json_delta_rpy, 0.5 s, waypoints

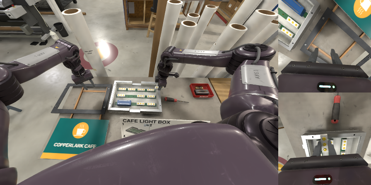R 482 -297 990, 0 0 -100, -95 30 0, 21. L 606 200 1037, -10 -3 -99, -25 97 0, 42. Base. Head -17 57. Camera 124 -22 1579, 51 -16 -84, -30 -96 0

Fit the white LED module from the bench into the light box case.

{"right": {"position": {"x": 35.7, "y": 188.0, "z": -15.8}, "rotation": {"roll": 0.2, "pitch": -0.3, "yaw": -1.5}, "grip": 0.00}, "left": {"position": {"x": 0.3, "y": 0.5, "z": -0.1}}, "base": {"forward": -0.1, "left": 0.3, "turn_left": 0.0}}
